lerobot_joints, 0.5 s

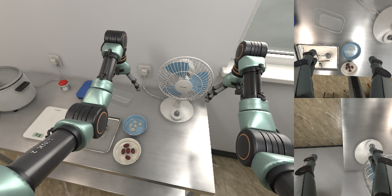R joints 57 0 59 0 -115 -90, 657 -238 246, 0 0 -100, 0 100 0, 126, tips 0 -75 146, 12 74 147, -12 74 147. L joints 57 0 59 0 -115 90, 656 238 245, 0 0 -100, 0 -100 0, 126, tips 0 75 145, 12 -74 147, -12 -74 147. Torso joints 826. Camera 135 16 739, 68 13 -72, 19 -98 0
{"right_j1.pos": 56.6, "right_j2.pos": 0.0, "right_j3.pos": 58.8, "right_j4.pos": 0.0, "right_j5.pos": -115.3, "right_j6.pos": -90.0, "right_grip.pos": 100, "right_thumb_x.pos": 0.0, "right_thumb_y.pos": -74.9, "right_thumb_z.pos": 145.6, "right_index_x.pos": 11.5, "right_index_y.pos": 73.6, "right_index_z.pos": 146.7, "right_middle_x.pos": -11.5, "right_middle_y.pos": 73.6, "right_middle_z.pos": 146.7, "left_j1.pos": 56.5, "left_j2.pos": 0.0, "left_j3.pos": 58.8, "left_j4.pos": 0.0, "left_j5.pos": -115.2, "left_j6.pos": 90.1, "left_grip.pos": 100, "left_thumb_x.pos": 0.0, "left_thumb_y.pos": 75.2, "left_thumb_z.pos": 145.4, "left_index_x.pos": 11.5, "left_index_y.pos": -74.1, "left_index_z.pos": 146.5, "left_middle_x.pos": -11.5, "left_middle_y.pos": -74.1, "left_middle_z.pos": 146.5, "t1.pos": 826.3}

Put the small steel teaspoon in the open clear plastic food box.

{"right_j1.pos": 57.4, "right_j2.pos": 0.0, "right_j3.pos": 58.8, "right_j4.pos": 0.0, "right_j5.pos": -116.0, "right_j6.pos": -90.0, "right_grip.pos": 100, "right_thumb_x.pos": 0.0, "right_thumb_y.pos": -74.9, "right_thumb_z.pos": 145.6, "right_index_x.pos": 11.5, "right_index_y.pos": 73.6, "right_index_z.pos": 146.8, "right_middle_x.pos": -11.5, "right_middle_y.pos": 73.6, "right_middle_z.pos": 146.8, "left_j1.pos": 57.1, "left_j2.pos": 0.0, "left_j3.pos": 59.0, "left_j4.pos": 0.0, "left_j5.pos": -116.0, "left_j6.pos": 90.1, "left_grip.pos": 100, "left_thumb_x.pos": 0.0, "left_thumb_y.pos": 75.2, "left_thumb_z.pos": 145.4, "left_index_x.pos": 11.5, "left_index_y.pos": -74.1, "left_index_z.pos": 146.5, "left_middle_x.pos": -11.5, "left_middle_y.pos": -74.1, "left_middle_z.pos": 146.5, "t1.pos": 805.8}
